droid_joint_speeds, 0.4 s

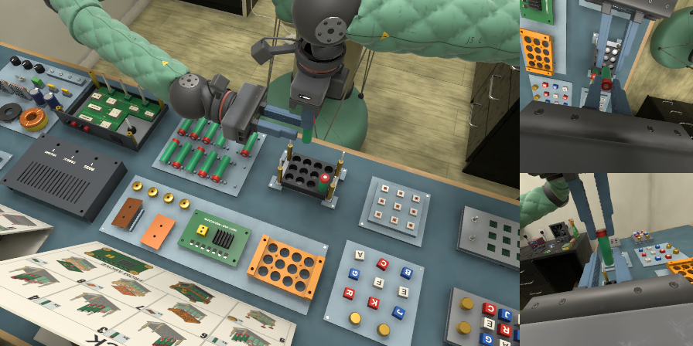R joints 84 39 -87 110 -8 20 -87, 722 113 158, -1 100 0, 100 1 1, 23. L joints 106 42 -87 107 105 -99 157, 721 140 197, 0 0 -100, -100 0 0, 17. Torso joints 457. Base. Camera 1134 222 698, -47 -21 -86, -38 93 -1

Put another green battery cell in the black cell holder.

[0.24, 0.08, -0.20, -0.07, -0.13, 0.37, -0.03, 0.79, -0.02, 0.11, 0.00, 0.03, -0.03, -0.01, -0.08, 1.00, 0.001, 0.000, 0.000, 0.000]
